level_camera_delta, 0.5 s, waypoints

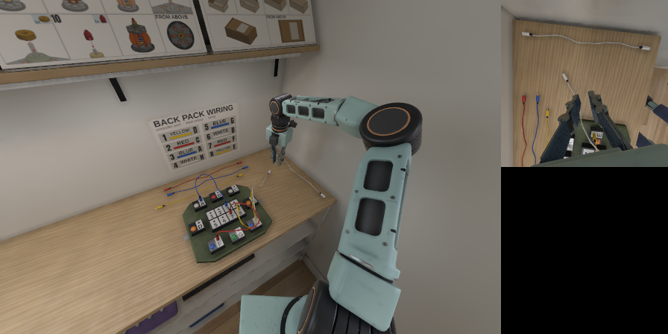R 127 515 618, 5 100 8, 79 1 -62, 21. Head 2 42. Camera 683, 0 67 74, 100 0 0

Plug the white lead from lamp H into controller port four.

R473616561550472468500 E500499
